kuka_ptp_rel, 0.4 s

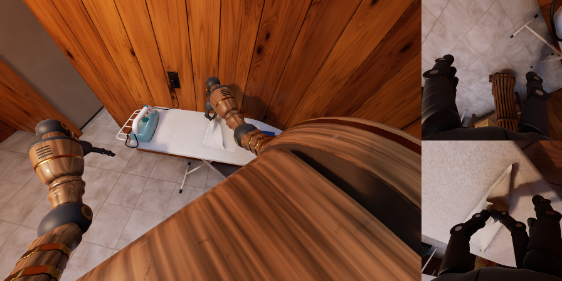R joints 42 19 56 15 -100 82, 654 -423 947, 0 1 -100, -5 -100 -1, 0, tips 0 -12 146, 23 78 145, 0 4 147, -23 78 145. L joints 48 0 54 0 -102 90, 698 237 975, 0 0 -100, 0 -100 0, 126, tips 0 76 145, 23 -74 147, 0 -74 147, -23 -74 147. Torso joints 868. Camera 111 -42 1584, 50 -34 -80, -56 -83 0

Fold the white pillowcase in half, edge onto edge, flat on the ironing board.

R: PTP_REL {A1 -2.27, A2 5.17, A3 3.44, A4 4.55, A5 -1.56, A6 13.16}
L: PTP_REL {A1 -0.27, A2 -0.04, A3 0.66, A4 -0.05, A5 -0.32, A6 0.02}
